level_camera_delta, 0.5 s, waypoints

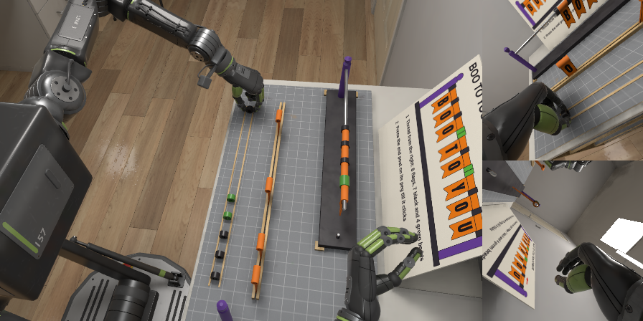R 220 606 257, 91 -12 40, -42 -27 87, 6, tips 15 36 125, 21 58 125, 4 58 125, -13 58 122, -28 60 109. L -36 816 772, 0 100 0, -99 0 16, 5, tips 15 -32 124, 16 -61 126, 7 -44 73, -10 -41 65, -21 -39 58. Base. Camera 844, -6 81 59, 100 7 0

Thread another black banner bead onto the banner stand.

R500500500500500500501i500500500m500499501r500500500l500501500 L500500500500501500495t501489497i501512496m500500494r500500495l501500495 B500500500
